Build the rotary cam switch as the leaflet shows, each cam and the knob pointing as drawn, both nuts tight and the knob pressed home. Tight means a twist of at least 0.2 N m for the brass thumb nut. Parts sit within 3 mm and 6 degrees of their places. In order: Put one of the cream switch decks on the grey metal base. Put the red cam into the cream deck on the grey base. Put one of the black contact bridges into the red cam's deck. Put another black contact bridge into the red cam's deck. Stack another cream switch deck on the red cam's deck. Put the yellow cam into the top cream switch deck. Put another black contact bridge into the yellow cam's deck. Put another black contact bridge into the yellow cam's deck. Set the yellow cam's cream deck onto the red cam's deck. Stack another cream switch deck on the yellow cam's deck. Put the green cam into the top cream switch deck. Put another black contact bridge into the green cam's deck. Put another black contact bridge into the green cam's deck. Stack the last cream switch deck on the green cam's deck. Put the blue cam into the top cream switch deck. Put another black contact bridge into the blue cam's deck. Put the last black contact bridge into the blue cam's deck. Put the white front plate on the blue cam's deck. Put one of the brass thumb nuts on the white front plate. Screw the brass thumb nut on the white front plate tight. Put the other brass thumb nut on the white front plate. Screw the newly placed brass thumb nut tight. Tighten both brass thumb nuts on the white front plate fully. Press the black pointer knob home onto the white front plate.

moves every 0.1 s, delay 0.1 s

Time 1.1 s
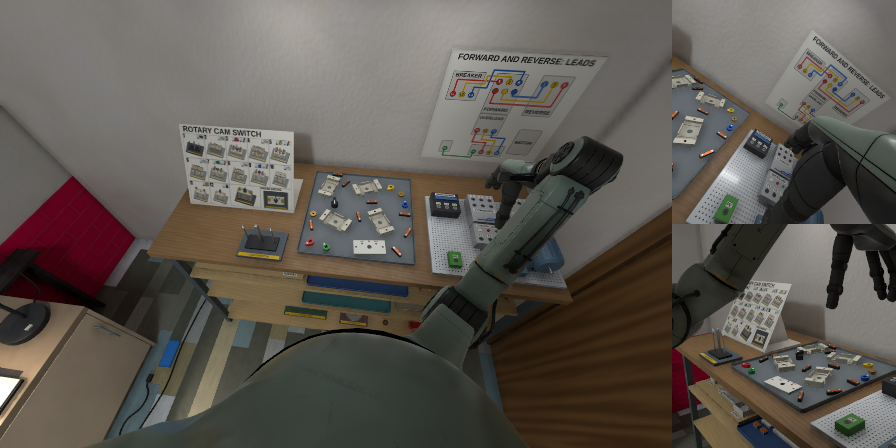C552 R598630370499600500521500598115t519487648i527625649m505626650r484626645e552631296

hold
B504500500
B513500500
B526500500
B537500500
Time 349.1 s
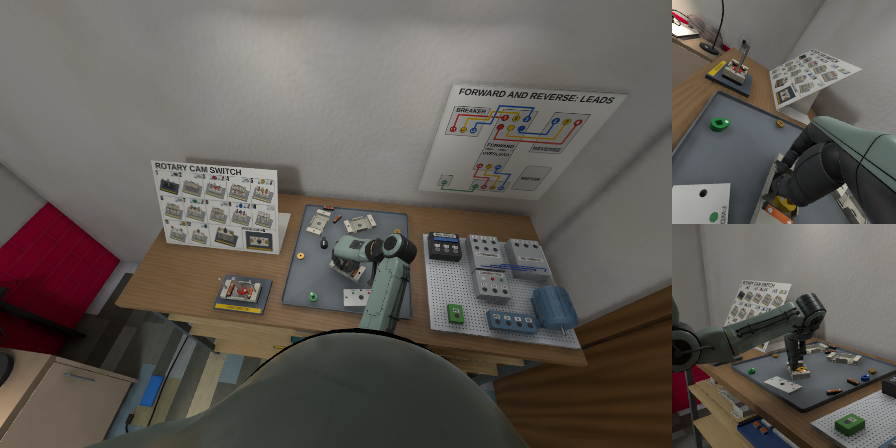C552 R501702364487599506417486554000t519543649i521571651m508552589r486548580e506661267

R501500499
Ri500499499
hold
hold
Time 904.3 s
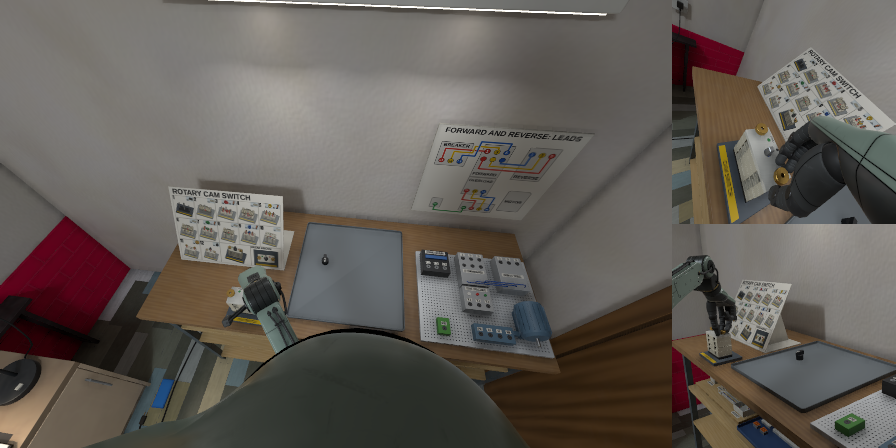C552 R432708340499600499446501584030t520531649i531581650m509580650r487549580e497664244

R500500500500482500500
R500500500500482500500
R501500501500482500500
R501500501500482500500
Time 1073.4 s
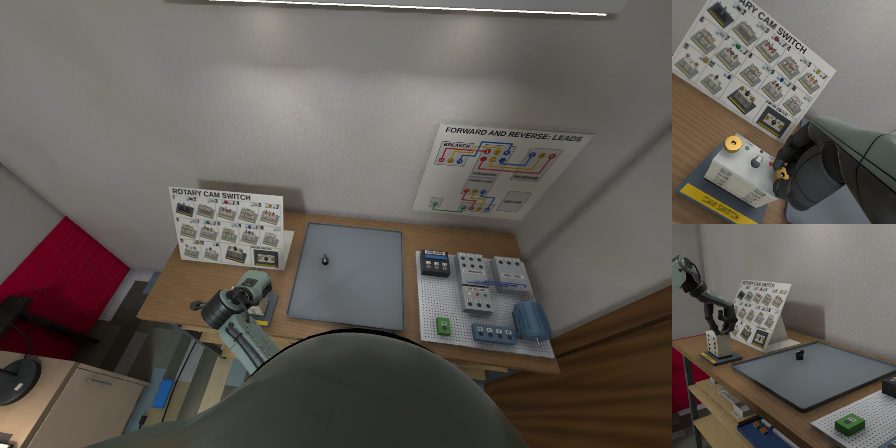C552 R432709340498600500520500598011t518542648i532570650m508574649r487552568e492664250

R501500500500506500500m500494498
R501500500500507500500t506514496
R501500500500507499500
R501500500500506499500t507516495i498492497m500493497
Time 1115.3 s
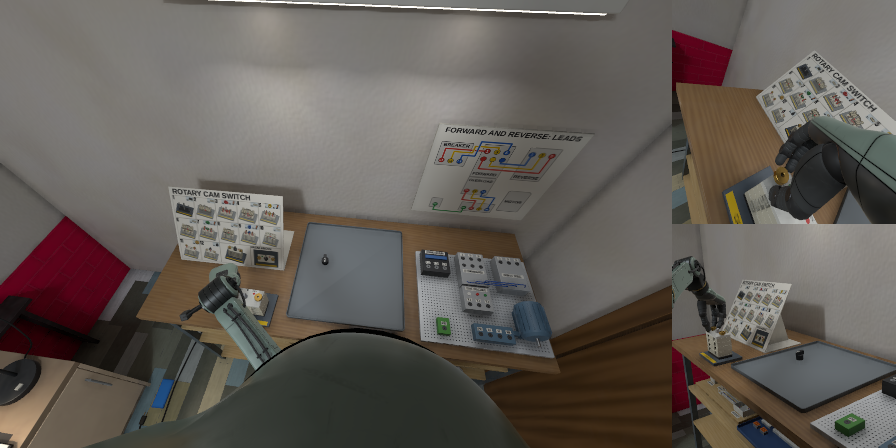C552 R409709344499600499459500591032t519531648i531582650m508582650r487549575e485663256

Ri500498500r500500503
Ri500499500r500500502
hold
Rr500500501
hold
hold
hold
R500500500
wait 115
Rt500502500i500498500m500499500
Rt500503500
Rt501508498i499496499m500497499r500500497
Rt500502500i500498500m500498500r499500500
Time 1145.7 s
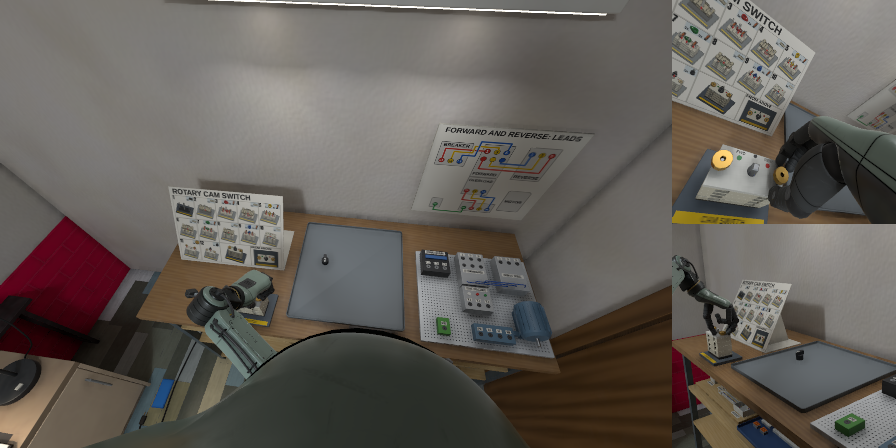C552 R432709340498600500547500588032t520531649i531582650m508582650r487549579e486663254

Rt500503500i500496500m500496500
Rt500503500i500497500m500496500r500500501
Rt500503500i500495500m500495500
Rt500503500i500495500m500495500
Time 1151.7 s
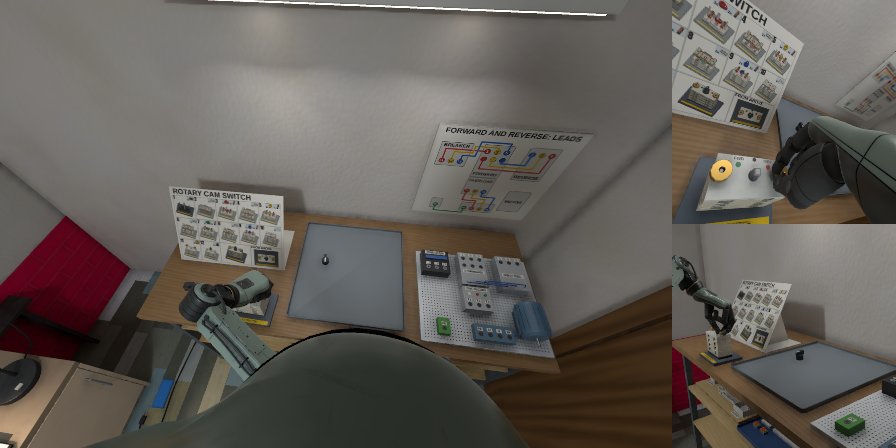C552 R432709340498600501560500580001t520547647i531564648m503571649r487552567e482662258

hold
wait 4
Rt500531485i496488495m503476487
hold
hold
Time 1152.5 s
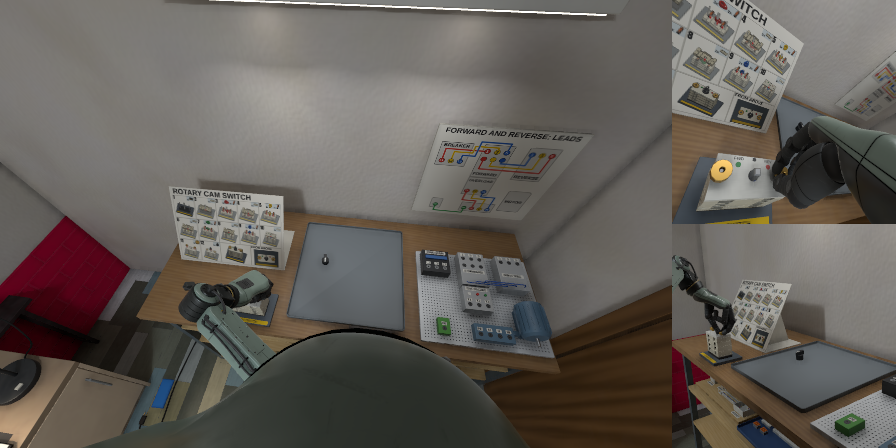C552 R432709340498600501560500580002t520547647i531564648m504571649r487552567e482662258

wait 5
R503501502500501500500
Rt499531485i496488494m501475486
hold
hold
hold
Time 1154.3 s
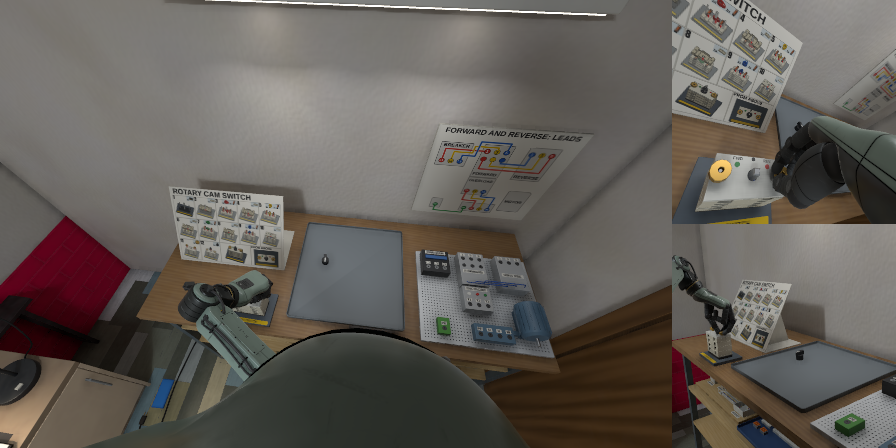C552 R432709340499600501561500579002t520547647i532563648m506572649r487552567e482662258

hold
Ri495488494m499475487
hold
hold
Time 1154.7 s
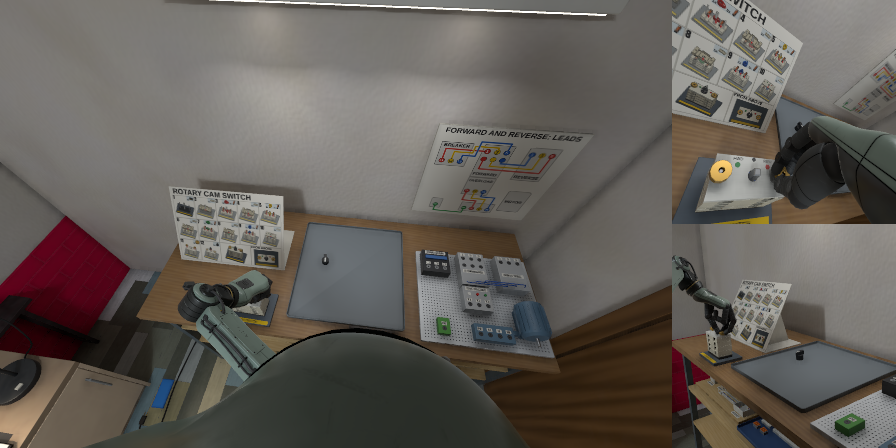C552 R432709340499600501561500579004t517546647i531562648m507576650r487552567e482662258

R504500501t502531485i496491495m499473486
hold
hold
Rt508536483i497488494m492475490
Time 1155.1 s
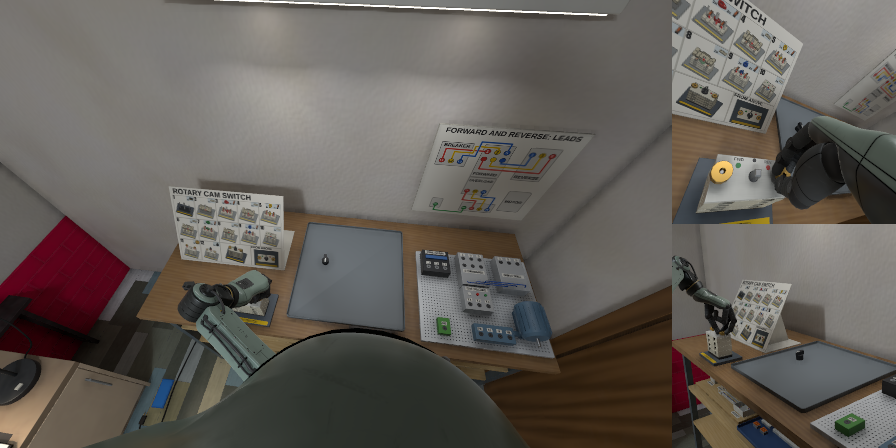C552 R432709340499600501561500579004t516545647i529561647m514576650r487552567e482662258

hold
hold
Rt507535483m499475488
Rt506534484i499489495m501474488
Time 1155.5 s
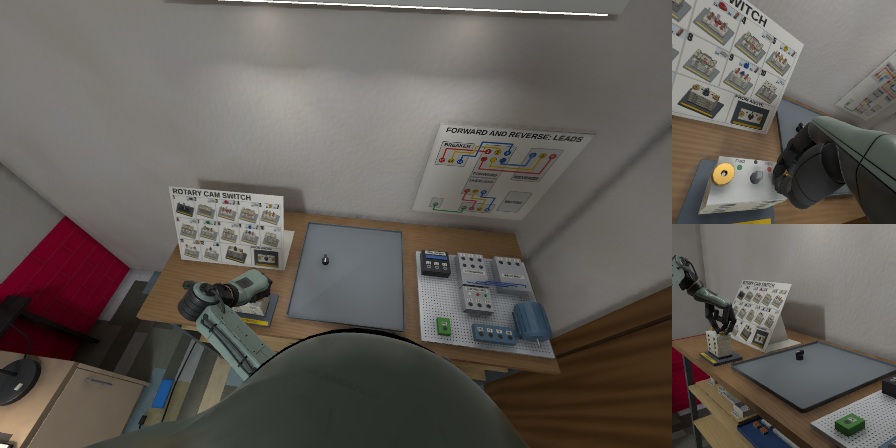C552 R431709340498600501560500580002t517547647i528559646m505575651r487552567e482662258

hold
Rt503532484i498487494m506477488
Rt505528486i497489495m507479490
hold
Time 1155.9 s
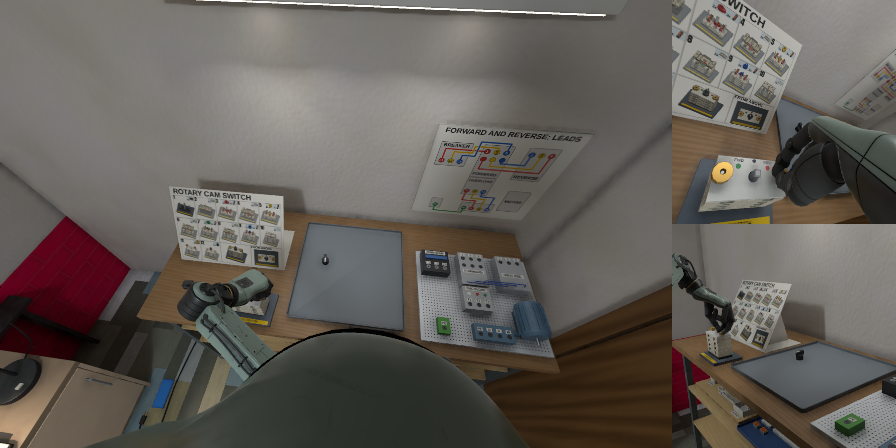C552 R431707341497600501561501580000t519553645i530559647m499572651r487552567e481662259

hold
Rt507527486m500471486
hold
Rt507523490i499497499m495478491
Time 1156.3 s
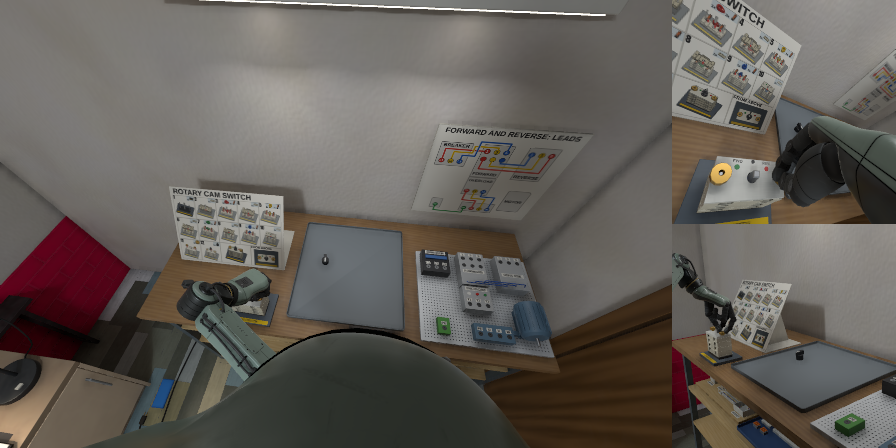C552 R432707340499600501561500579000t514552645i528552644m512577652r487552567e481662259

Rt502509497i500499500m495492498
Rt500501499i500501500m497502500
Rt500501499m499503501
Rt501500499i501502500m499503500
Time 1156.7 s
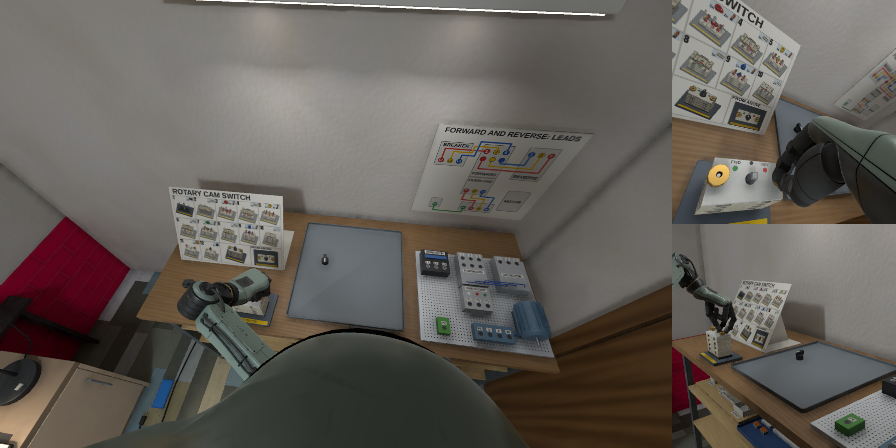C552 R432707341498600501561500579000t513550646i527552644m511577652r487552567e481662258

Rt501500500i501503501
Rt501498500i501505501m500503500
Rt503491502i503516504m499505499r500498504
Rt506482503i504524505m499505498r500497507
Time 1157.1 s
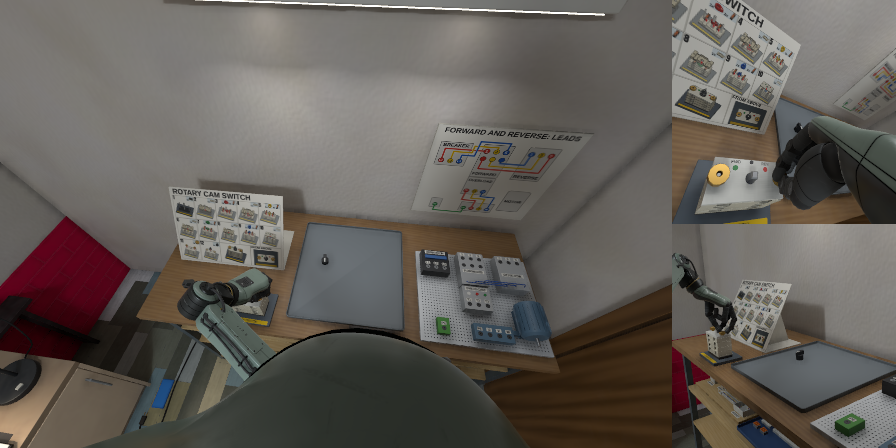C552 R432707341498600501561500579000t513550645i528553643m510580653r487552567e481662258

Rt508476505i504533507m499503498r500497509
Rt508474505i504535506m499499498r500499507
Rt503489502i502535506m499497499r500500505
Rt500501500i502534506m500497500r500500503
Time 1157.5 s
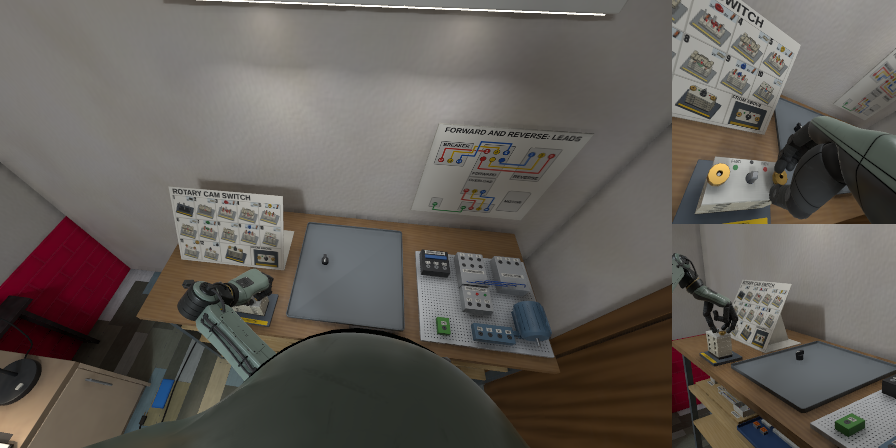C552 R432707341498600501561500579032t521526649i530570645m508584650r487549577e481662259

Rt498506500i502526505m500498500r500500502
Ri500492501
Rt499504500i499482500r500500501
Ri499483499
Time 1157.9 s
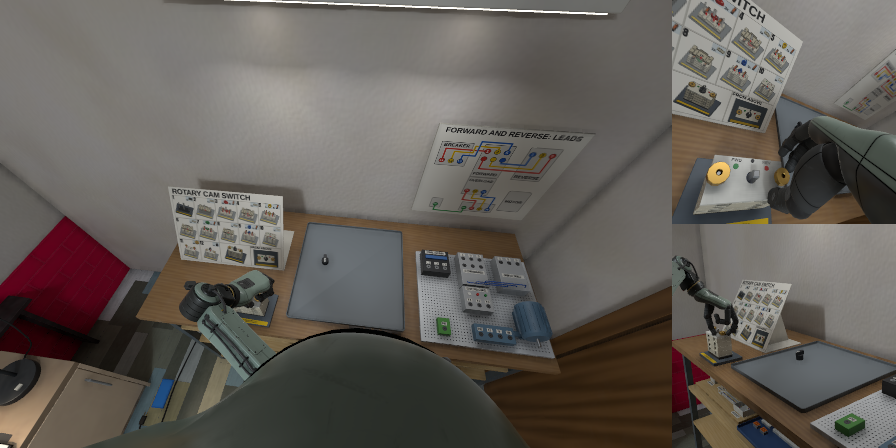C552 R432709340499600500561501579043t519528649i532598651m508581650r487549579e482662257

hold
hold
hold
hold
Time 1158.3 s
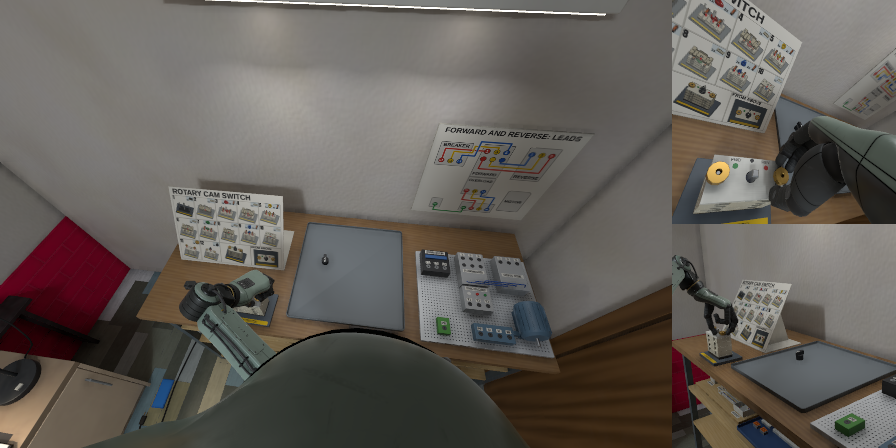C552 R432709340499600501561500579031t519532649i531581650m508581650r487548580e482662257

hold
hold
hold
hold
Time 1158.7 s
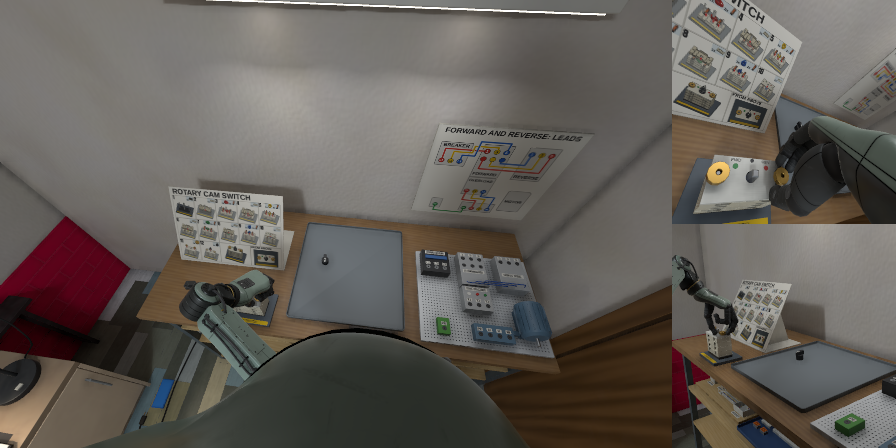C552 R432709340499600501561500579030t519532649i531581650m508581650r487548580e482662258

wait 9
R501501500t500501500m500499500
Rt501507498i500497499m500497499r500500499
R501501500t500501500i500499500m500499500r499500500
Rt500504500i500496500m500496500r500500501
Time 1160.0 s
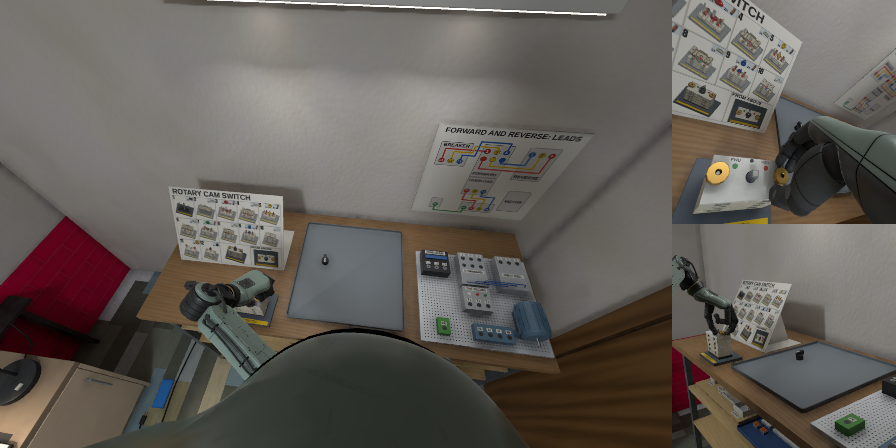C552 R433709340499600501561500579028t519533649i531581650m508580650r487548580e482662258

Rm500496501r500500501
Rt500503500i500496500m500495500
Rt500504500i500496500m500495500
Rt500504500i500496500
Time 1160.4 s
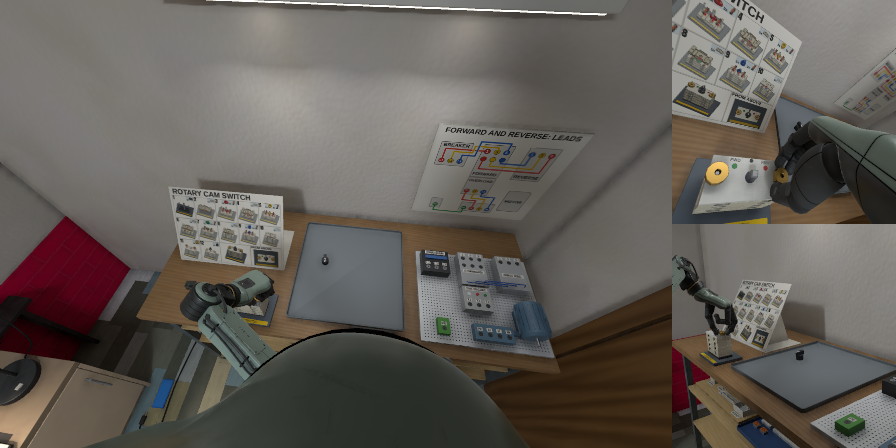C552 R433709340499600501561500579021t520536649i531577650m508576650r487548580e482662258

Rt500506498m500496498r500500499
Rt502520493i498491497m499490495r500500497
Rt503530488i498486495m499485493r500500496
Rt503524491i498488496m500489496
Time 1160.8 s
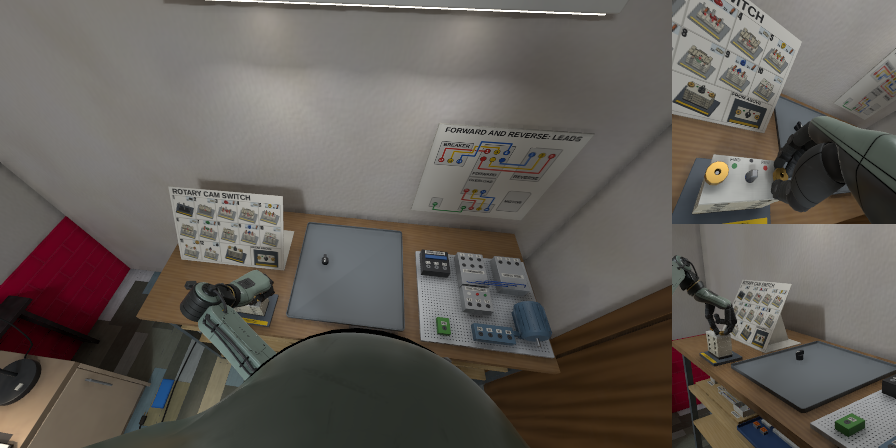C552 R433709340499600501561500579010t520542647i530572649m508570648r487549578e482662258

Rt502522492i499491497r500500496
Rt502519493i498493497m500493497
Rt501516495i498494498m500494498r500500497
Rt501512496i499496499m500496499r500501497
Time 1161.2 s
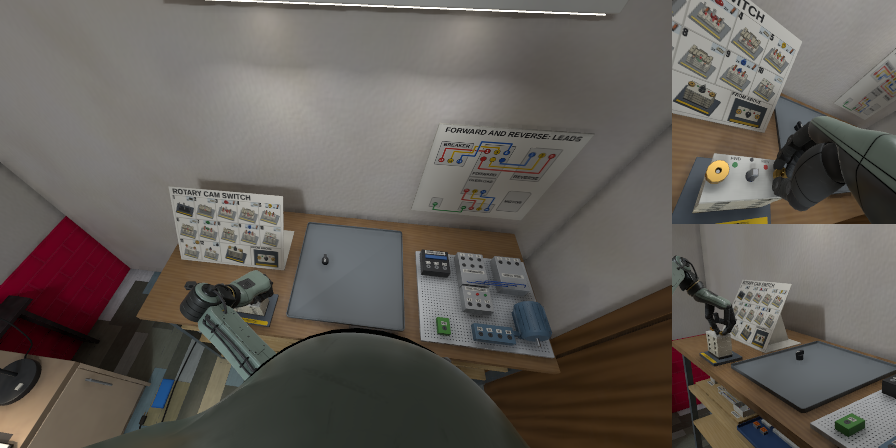C552 R433709340499600501561500579007t520544647i531570649m508569648r487549574e482662258

Rt501511497r500501497
Rt501508498i500497499m500497499r500501497
Rt500506499i499498500m500498499r500501497
Rt500505499i499499500r500501497
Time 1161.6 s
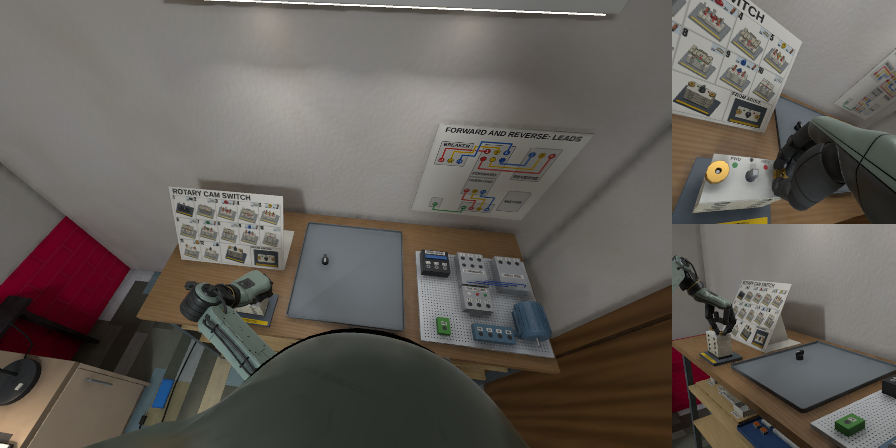C552 R433709340499600501561500579008t520543648i531570649m508569649r487550571e482662258

Rt500503499i499500500m500499500r500501498
Ri500499500m500499500r500501500
Rt500502500i500499500r500500502
Rr500499504
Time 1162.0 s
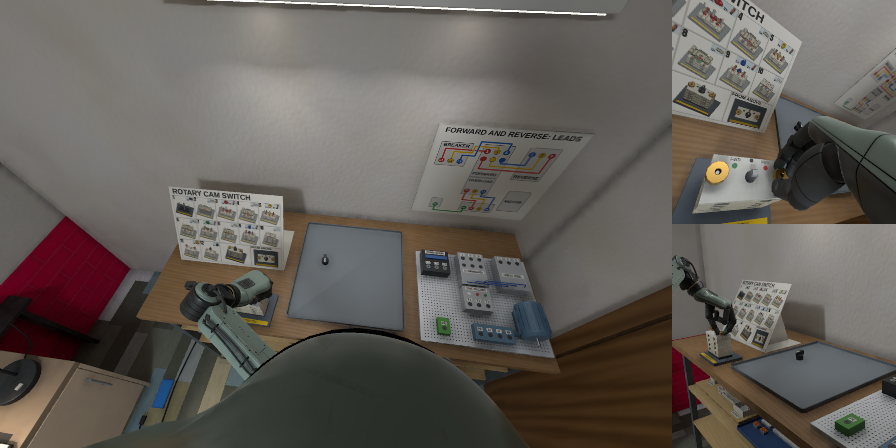C552 R433709340499600501561500579011t519541648i531571650m508570649r486551568e482662258

Rr500499504
Rr500499503
Rt500502499r500499503
hold
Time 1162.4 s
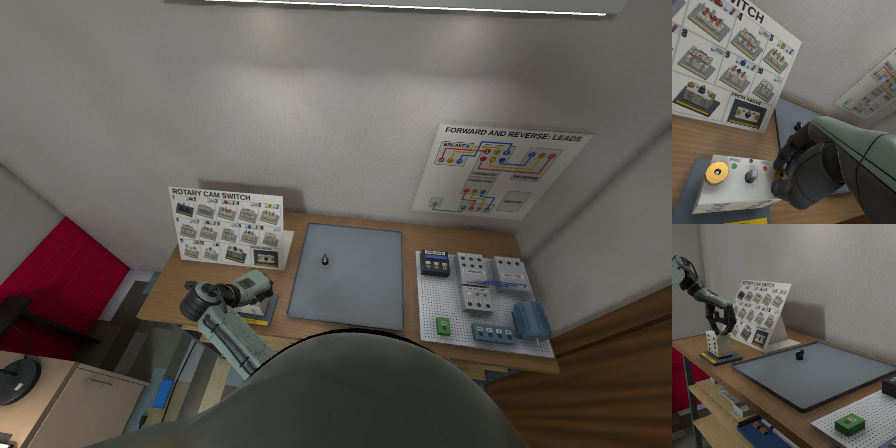C552 R433709340499600501561500579011t519540649i531571650m508570649r487550572e482662258

Ri499500500m500499500r500500503
Rt500502500r500500502
Rr500500502
Rt500501500
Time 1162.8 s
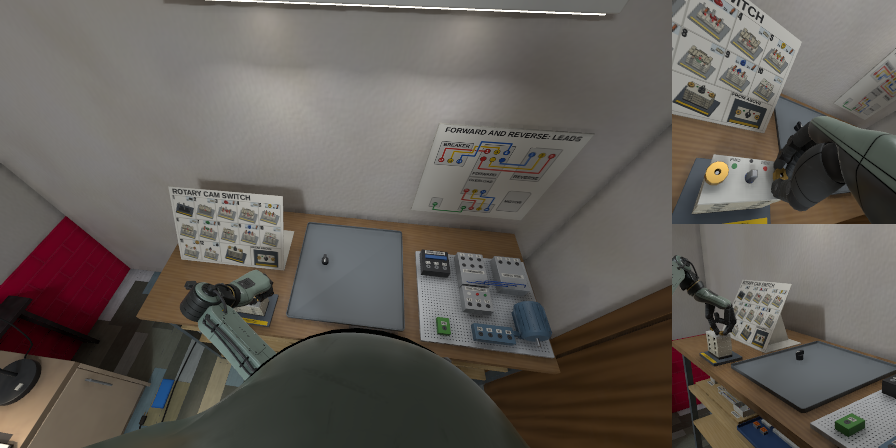C552 R433709340499600501561500579012t519540649i530572650m508570650r487549576e482662258

Ri500499500r500500501
hold
Rr500500501
hold
R500501500
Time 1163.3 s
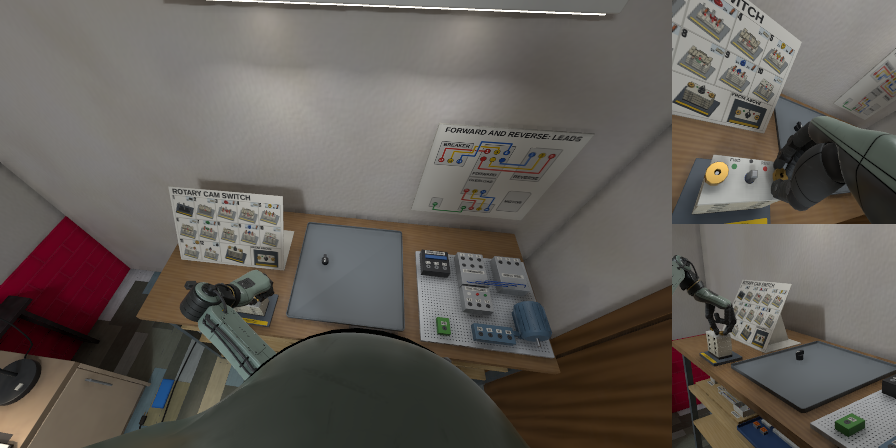C552 R433709340499600501561500579013t519539649i531572650m507570650r487549577e482662258

hold
Rm501501500
Rm501499500
hold
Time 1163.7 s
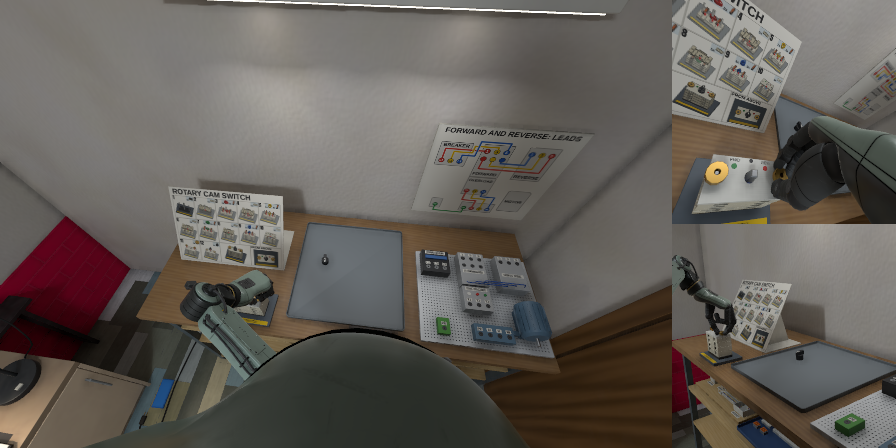C552 R433709340499600501561500579012t519540649i530572650m508571650r487549578e482662257

hold
Rm500501500
Rm500499500
R500501501500502500500
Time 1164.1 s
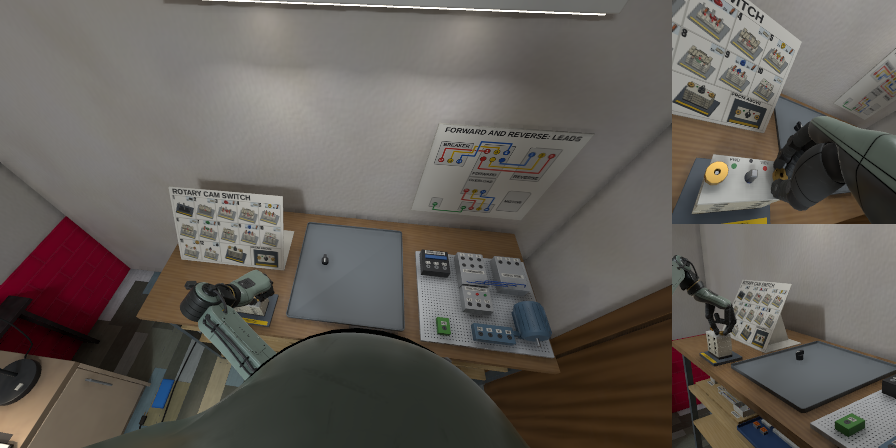C552 R433709340499600501561500579012t519540649i531572650m508571650r487549578e482662258

R500501500500504500500t500501500m500501500
R500501500500505500500t500502500m500499500
R500501500500505500500
R500501501500506500500
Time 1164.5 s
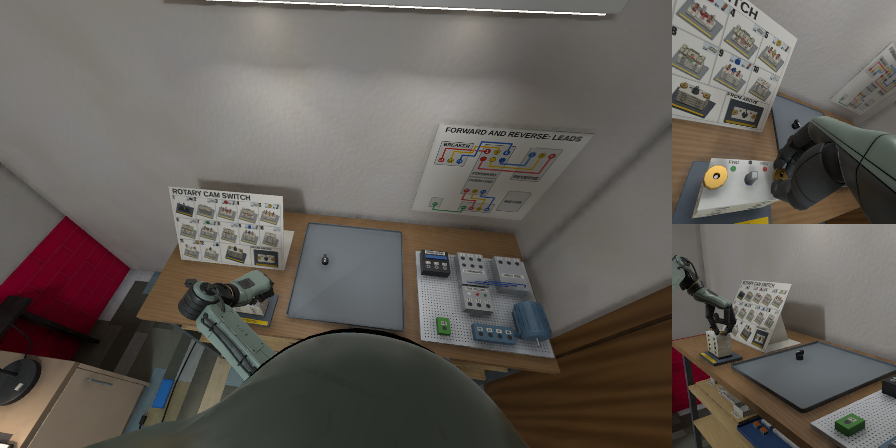C552 R433709340498600501566500575013t519540649i531572650m508571650r487549578e481662258

R500501501500506500500m500498499
R500501501500505500500
R500501500500504500500
R500501500500503500500t500501500m500501500
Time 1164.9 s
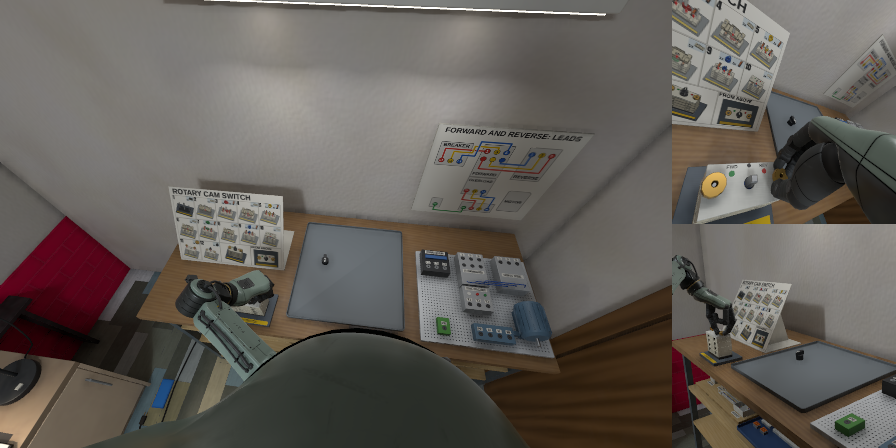C552 R433709340498600501572500569012t519540649i531572650m508570650r487549578e479661260

Rt500502500m500499500
hold
Rt500503499
hold
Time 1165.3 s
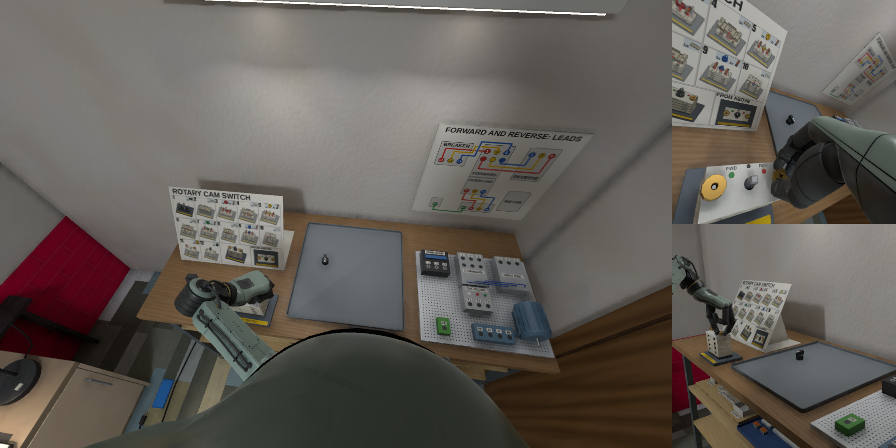C552 R433709340498600501573500569012t519540649i531572650m508570650r487549578e478661260

Ri500498499m500498499
hold
hold
hold
Ri500499500
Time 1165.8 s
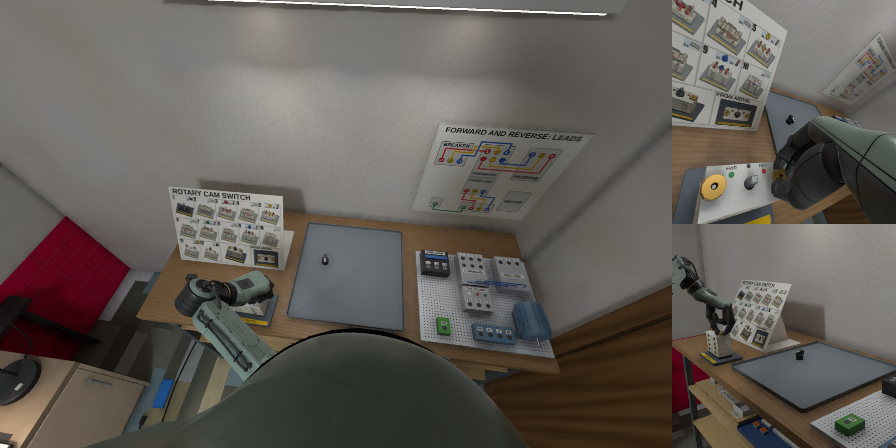C552 R433709340498600501573500569011t519540649i531571650m508569650r487549578e478661260

hold
hold
hold
hold
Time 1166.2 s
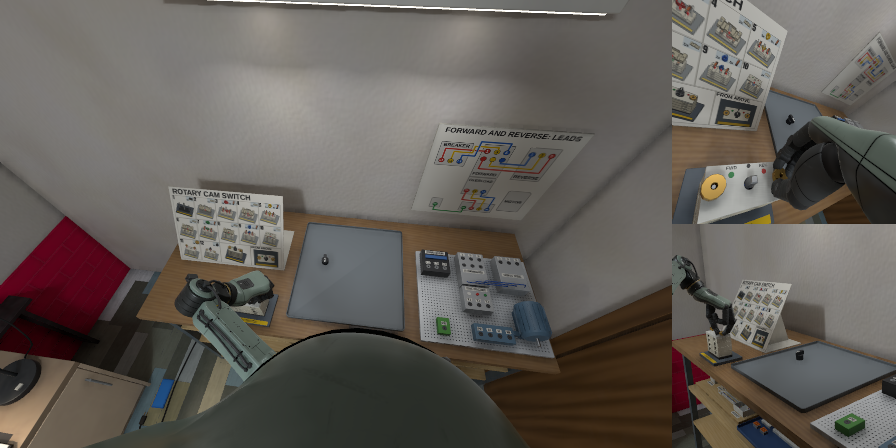C552 R433709340498600501573500569011t519540649i531571650m508569650r487549578e478661260

hold
Rt500501500i499500500m500502500
Rt500503500i499499500m500499500
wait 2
Rt500501500i500500499m501502500
Rt500503499i500499499m501499499
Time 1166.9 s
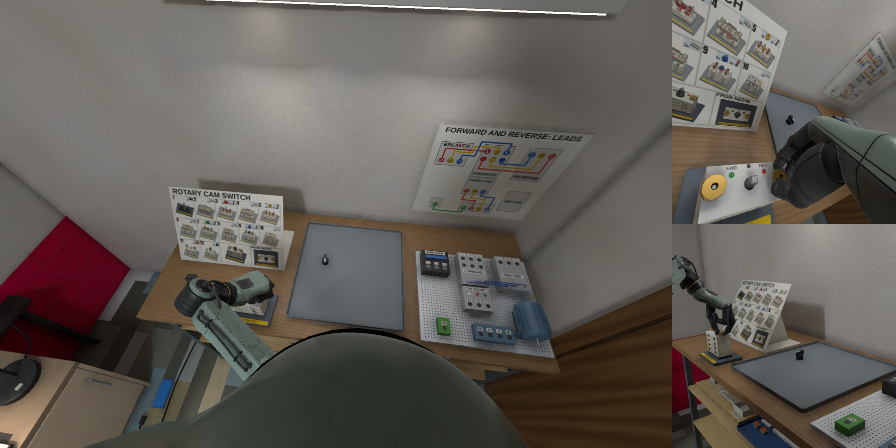C552 R433709340498600501573500569011t519540649i531571650m508570650r487549578e478661260

Ri500499500m500498500
hold
Rm500498500
hold
hold
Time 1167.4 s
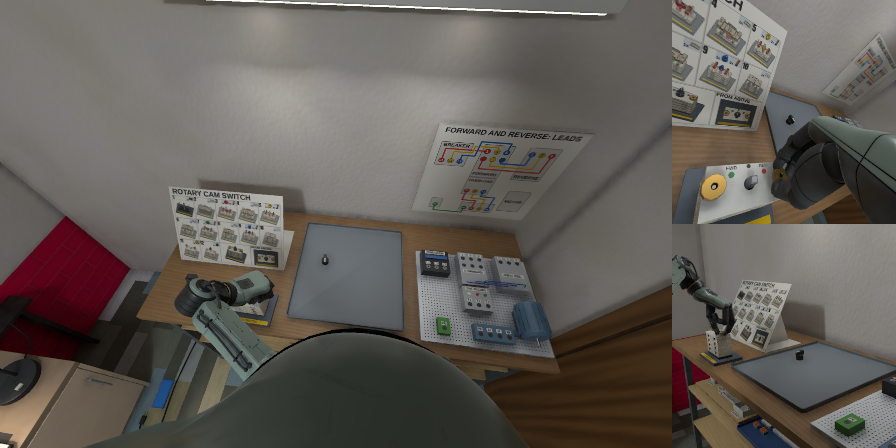C552 R433709340498600501573500569011t519540649i531571650m508570650r487549578e478661260

R499501501500502500500
R499501501500505500500
R500501501499506499500
R500501501500507499500
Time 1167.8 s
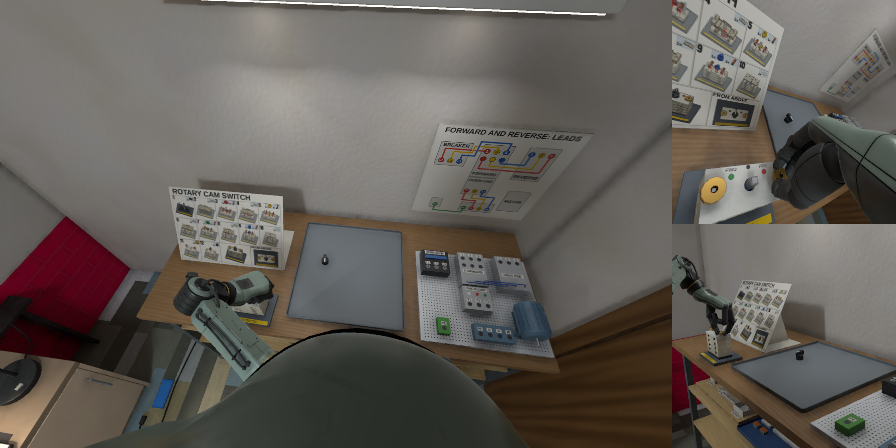C552 R433709340499600501576500565011t519541649i531571650m508570650r487549578e477661261

R500501501500507500500
R500501500500505500500
R500501500500503500500
hold
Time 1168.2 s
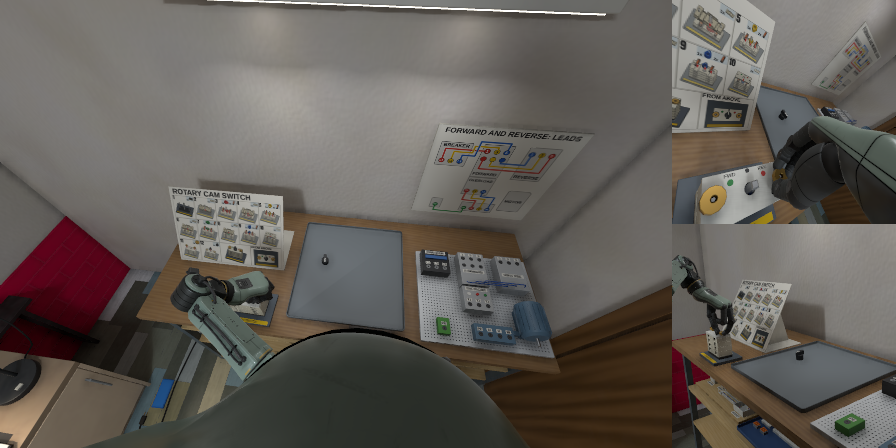C552 R433709340499600501581500558012t519540649i531571650m508570650r487549578e475660263

hold
hold
R500501501
hold
Rt501501499i499500499m500501499
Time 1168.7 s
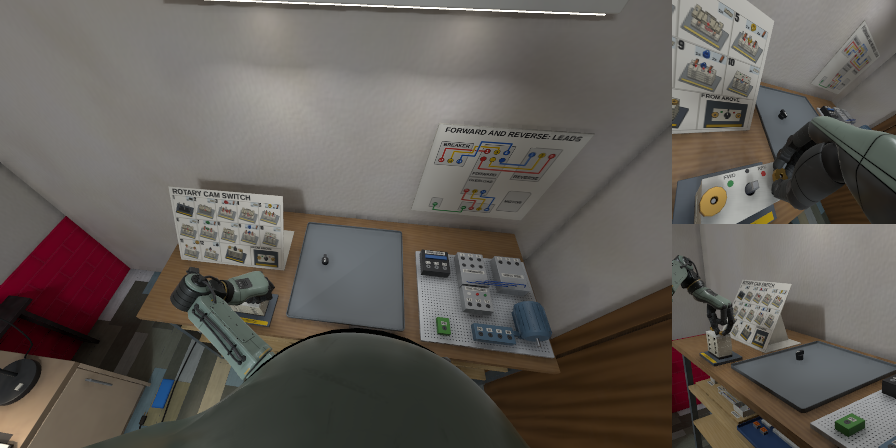C552 R433709340499600501582500558011t519540649i531571650m508570650r487549578e475660263

hold
Rt501503500i500499500m500498500
Rt501504500i500498500m500497500
Rt501507499i499497500m500495499
Rr500500498
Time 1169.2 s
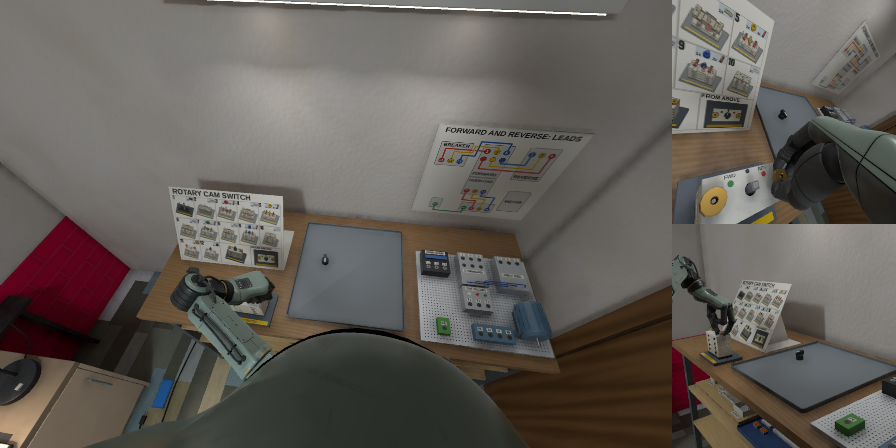C552 R433709340499600501582500558012t519540649i531571650m508571651r487549578e475660263

Rt501503499i499500500m500500499
Rt501504499i500499499m500498499
hold
Ri500499500
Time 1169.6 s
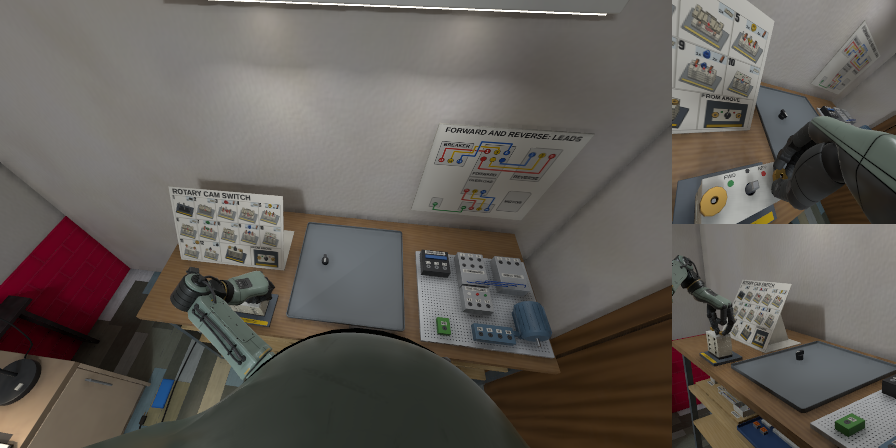C552 R433709340499600501582500558011t519541649i531570650m508570650r487549576e475660263

Rt501503499r500500501
hold
hold
Rr500500501
Rt500503500
